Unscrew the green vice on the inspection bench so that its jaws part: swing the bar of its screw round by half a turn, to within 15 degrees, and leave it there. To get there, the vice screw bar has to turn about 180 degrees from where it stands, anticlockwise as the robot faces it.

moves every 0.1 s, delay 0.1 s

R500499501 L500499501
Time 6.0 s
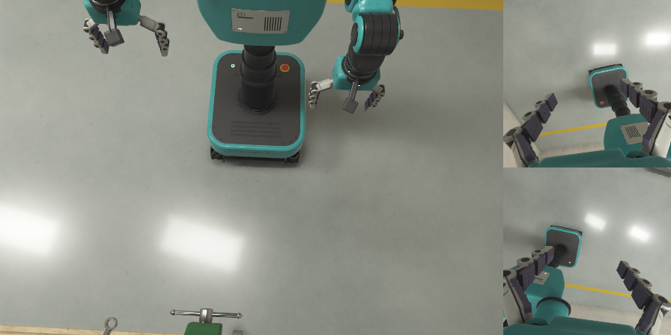C571 R438668372500600500400500505116e464574471 L552693353500600500400500505116e553578442

R500501501 L500501501
R500507501e499509498 L500507501e500509498
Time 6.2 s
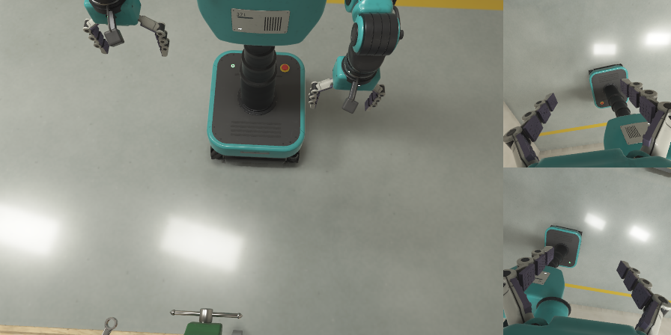C571 R438669372500600500400500505116e464574471 L552694353500600500400500505116e553578441

R500516501e500518498 L500516501e500518498
R500525501e499525498 L500525501e500526497
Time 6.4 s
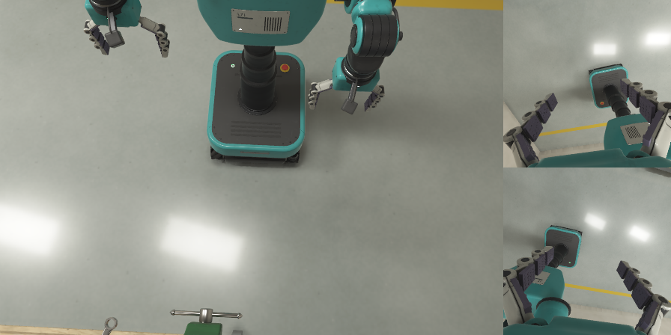C571 R437672372500600500400500505116e464577470 L552697353500600500400500505116e553580441

R501530501e499527497 L500530501e500529496
R501530501e499527497 L500529501e500529496
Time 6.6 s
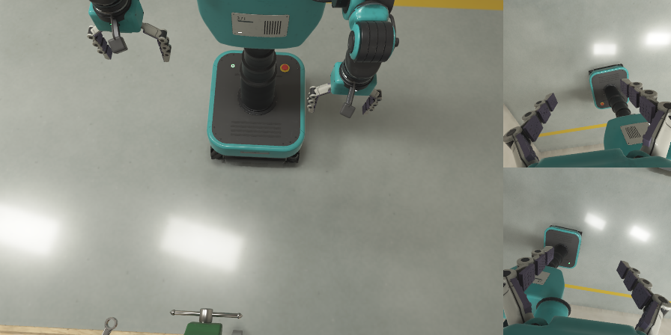C571 R438678372500600500400500505116e464581470 L552702353500600500400500505116e553584441

R501528501e499527498 L500528501e500528497
R500526502e500527498 L501526501e500527498
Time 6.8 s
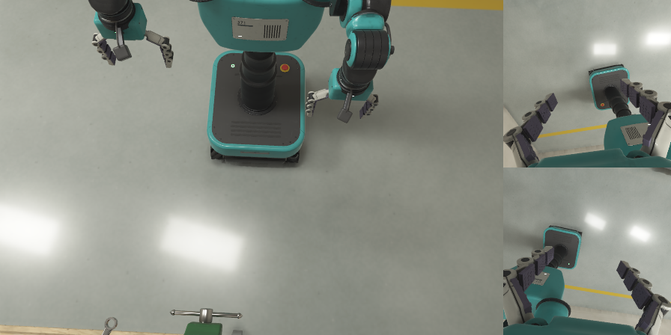C571 R438681372500600500400500505116e464586470 L552706353500600500400500505116e553589441

R500523502e500527499 L501524501e500527499
R500518502e500526501 L500518501e500525503
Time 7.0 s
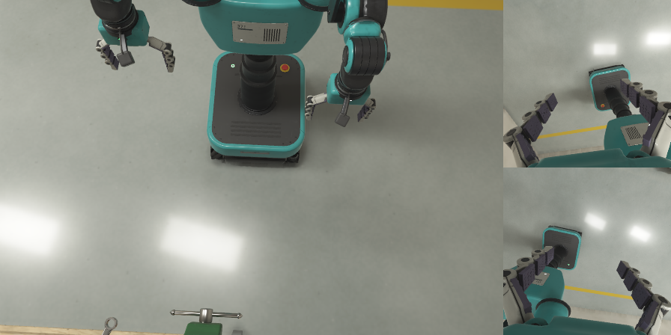C571 R438686372500600500400500505116e464590470 L552711353500600500400500505116e553594440

hold
R500503501 L500503502
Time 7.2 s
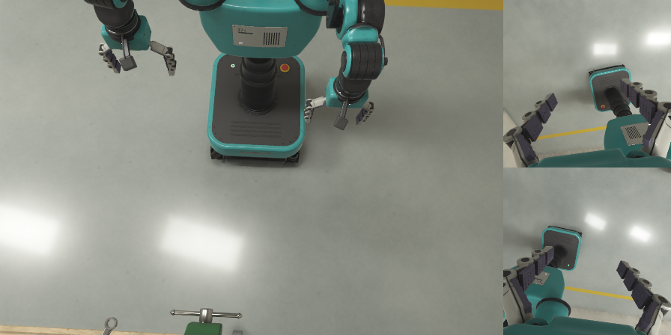C571 R438688372500600500400500505116e464594471 L552713353500600500400500505116e553597441

hold
hold
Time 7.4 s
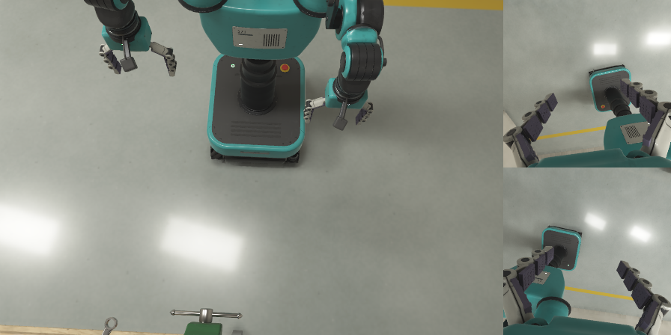C571 R438688373500600500400500505116e464594471 L552713353500600500400500505116e553597442

hold
hold
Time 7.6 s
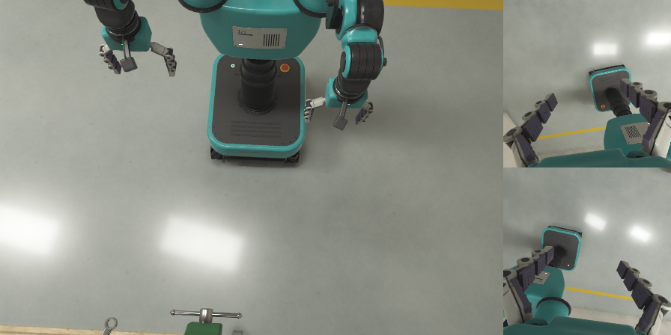C571 R438688372500600500400500505116e464594471 L552713353500600500400500505116e553597442

R504502493495504500460
R508506483490507500460
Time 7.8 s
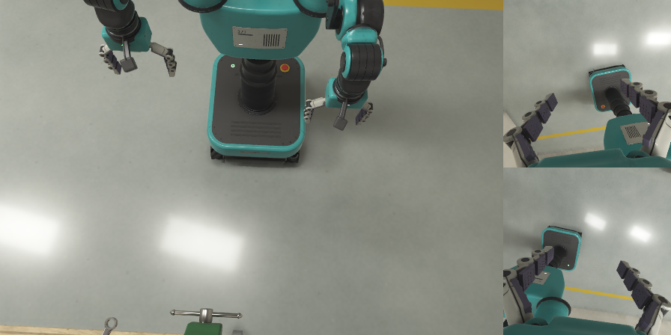C571 R438689372500600499400500506116e464594471 L552713353500600500400500505116e553597442

R513511469485511500460
R516515459482513500460
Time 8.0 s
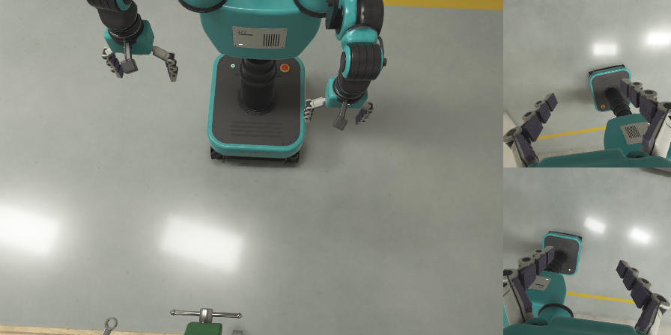C571 R440690368500600492401501512098e464594471 L552713353500600500400500505116e553597442

R519517452480515499473
R520518450479515499500
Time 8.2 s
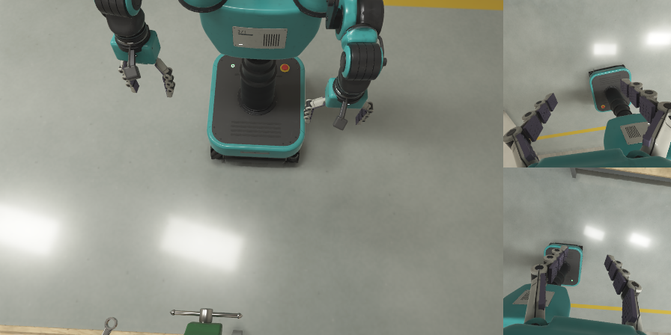C571 R442694360499598481402502520074e464594468 L552713353500600500400500505116e553597442

R520518449478515498500
R520518449478515498500
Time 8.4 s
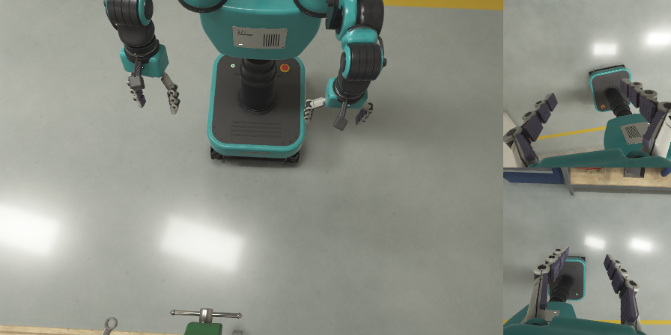C571 R446697351497595470404506528072e463594465 L552713353500600500400500505116e553597442

R520517448478515497500
R520517448478515497500
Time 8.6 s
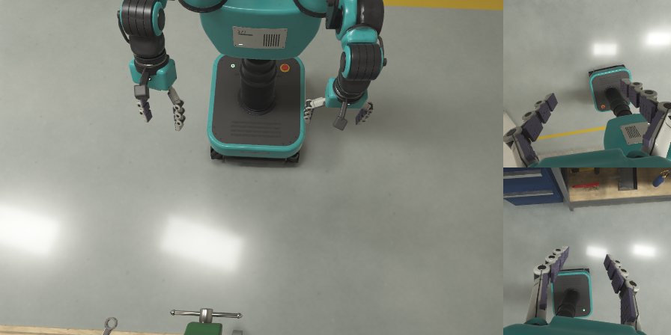C571 R449700342495591459407511535072e463595460 L552713353500600500400500505116e553597442

R520516448478514497500
R519516449478513496500
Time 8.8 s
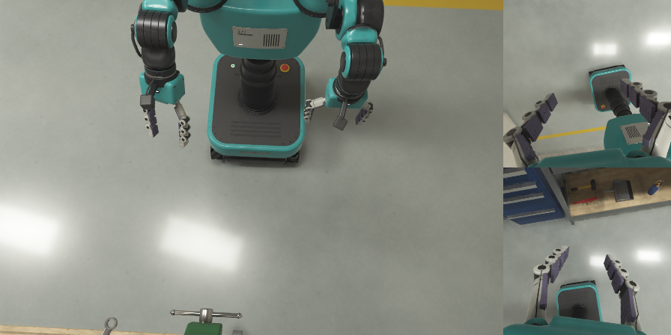C571 R452703333492586449410517541072e463596454 L552713353500600500400500505116e553597442

R519516448477513496500
R519516448477512495500
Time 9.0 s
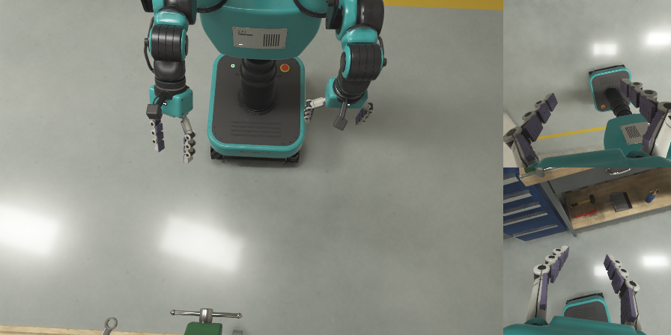C571 R455706325490579439414524545072e463597446 L552713353500600500400500505116e553597442

R519515448477512495500
R518515448477511494500
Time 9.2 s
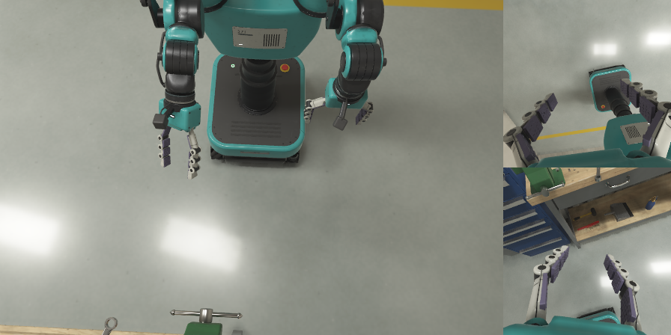C571 R458709316487571430418532547072e464600438 L552713353500600500400500505116e553597442

R518515448477510493500
R518515447477509492500
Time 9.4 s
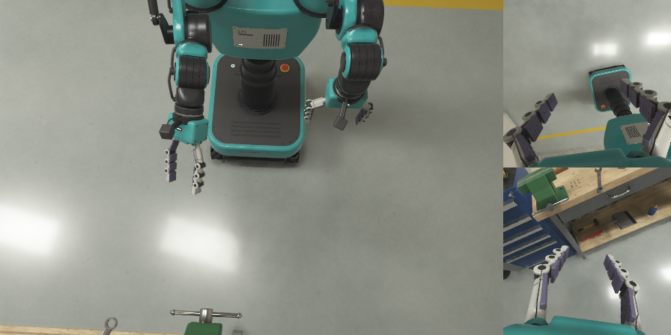C571 R462713305485559421424544547072e466605428 L552713353500600500400500505116e553597442

R517514447477508491500
R517514447476507491500
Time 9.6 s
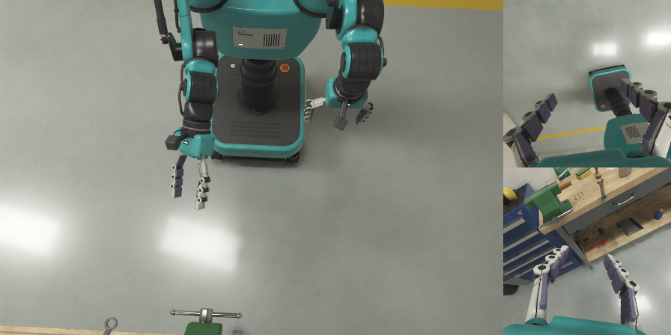C571 R464715298484552416427551545072e468611418 L552713353500600500400500505116e553597442

R516513447476505490500
R516513447477504490500
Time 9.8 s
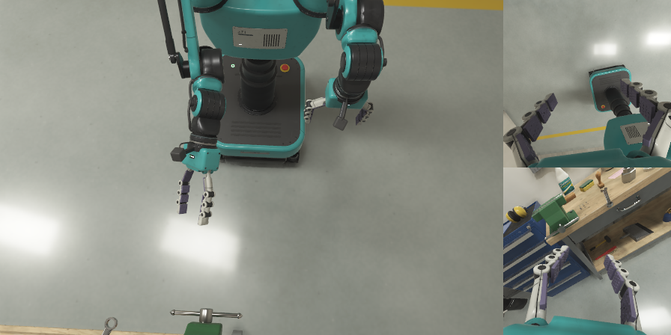C571 R466717289483541410432561540072e470618409 L552713353500600500400500505116e553597442

R515512447478502489500
R514512447479501489500
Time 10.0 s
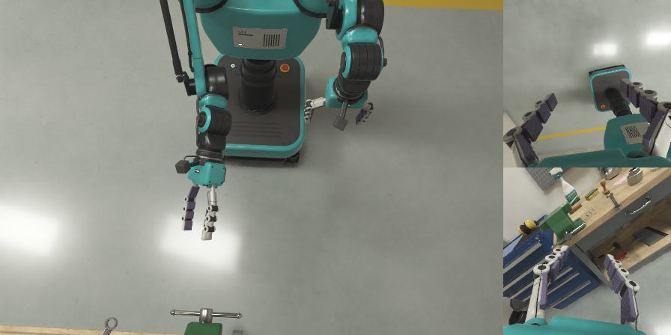C571 R470720278484527405438572531072e472626402 L552713353500600500400500505116e553597442

R513511446480499488500
R512510446481497488500
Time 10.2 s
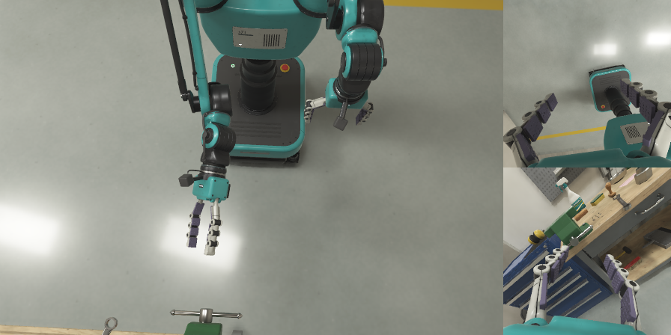C571 R472722268486517403443579523072e473635395 L552713353500600500400500505116e553597442

R510508446483496488500
R507507448485495488500
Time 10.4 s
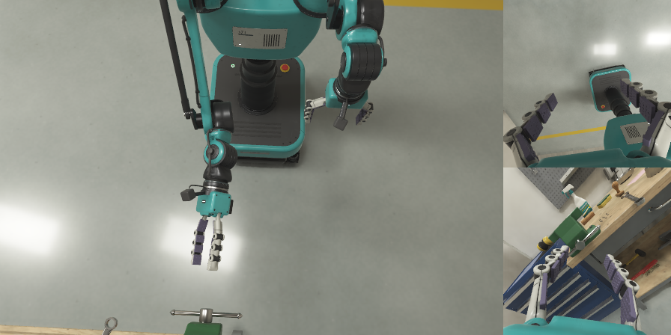C571 R473723262488511401447583516072e473644390 L552713353500600500400500505116e553597442

R505504450488494489500
R502502454492494490500
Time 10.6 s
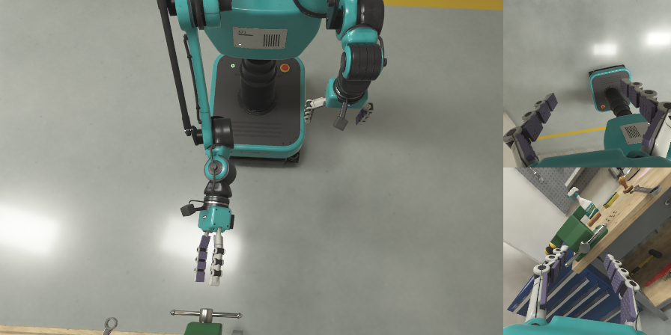C571 R474724253491504400452587508072e473653387 L552713353500600500400500505116e553597442

R500500461495496494500
R499499469
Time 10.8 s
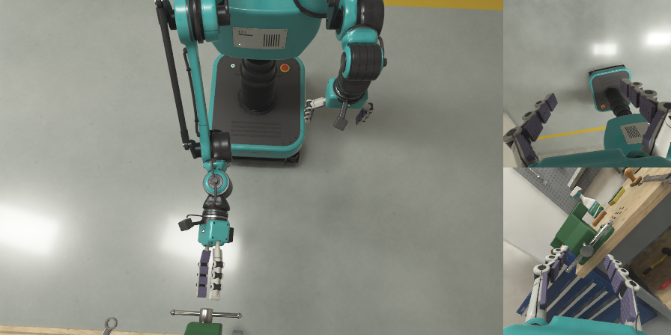C571 R475725246495501400456590503072e472659385 L552713353500600500400500505116e553597442

R498498477
R498497484
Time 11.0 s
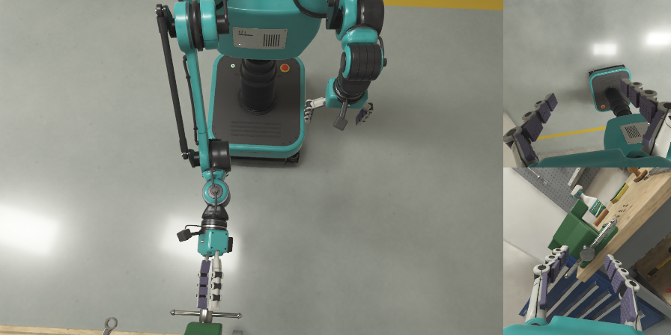C571 R475725240495500400457590502072e471662384 L552713353500600500400500505116e553597442

R498497491
hold
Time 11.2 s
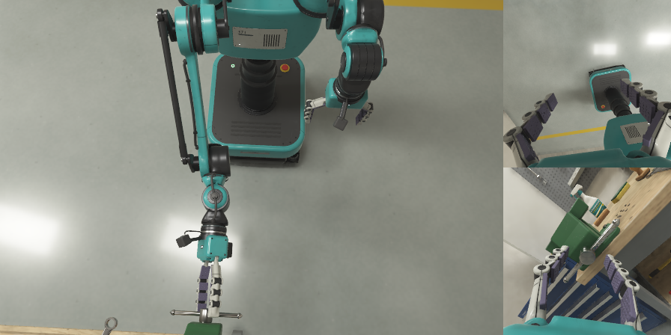C571 R475725239495500400457590502072e471664383 L552713353500600500400500505116e553597442

hold
hold
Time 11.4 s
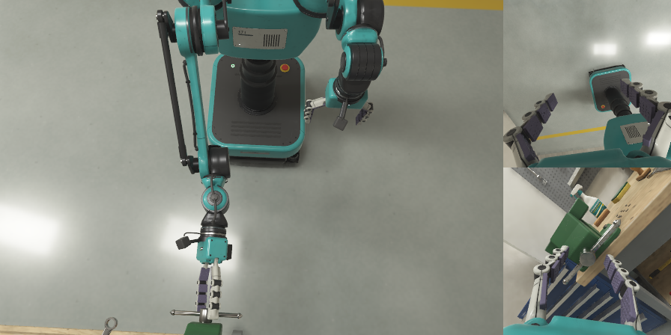C571 R474725239495500400456590502072e471664383 L552713353500600500400500505116e553597442

hold
hold
R499497501
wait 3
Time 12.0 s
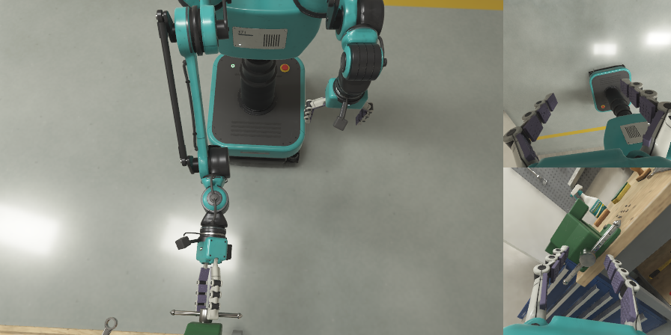C571 R474725239495500400456590502072e471664383 L552713353500600500400500505116e553597442

R500497501500500499460
R500497501500500499460
R500498501500500500460
